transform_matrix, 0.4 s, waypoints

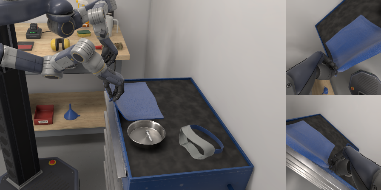R 510 77 128, 0 0 -100, 65 76 0, 0, tips 16 41 125, 23 53 126, 4 52 125, -12 46 122, -27 48 109. L 307 265 131, -23 -26 -94, -61 -72 35, 0, tips 16 -41 125, 23 -54 126, 5 -52 125, -12 -47 122, -27 -49 110. Camera 1102 -682 740, -43 73 -53, 83 55 8
right matrix: -0.757 0.654 -0.002 0.510 0.654 0.757 0.002 0.077 0.003 0.000 -1.000 0.128; gripper: 0.000; thumb: 0.016 0.041 0.125; index: 0.023 0.053 0.126; middle: 0.004 0.052 0.125; ring: -0.012 0.046 0.122; little: -0.027 0.048 0.109
left matrix: 0.762 -0.606 -0.228 0.307 -0.647 -0.716 -0.262 0.265 -0.005 0.348 -0.938 0.131; gripper: 0.000; thumb: 0.016 -0.041 0.125; index: 0.023 -0.054 0.126; middle: 0.005 -0.052 0.125; ring: -0.012 -0.047 0.122; little: -0.027 -0.049 0.110

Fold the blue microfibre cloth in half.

right matrix: -0.756 0.654 -0.002 0.509 0.654 0.756 0.002 0.075 0.003 0.000 -1.000 0.128; thumb: 0.017 0.063 0.116; index: 0.020 0.039 0.121; middle: 0.004 0.045 0.123; ring: -0.012 0.047 0.122; little: -0.027 0.049 0.109
left matrix: 0.762 -0.607 -0.227 0.306 -0.648 -0.715 -0.262 0.263 -0.004 0.347 -0.938 0.130; thumb: 0.021 -0.082 0.102; index: 0.018 -0.030 0.114; middle: 0.005 -0.041 0.120
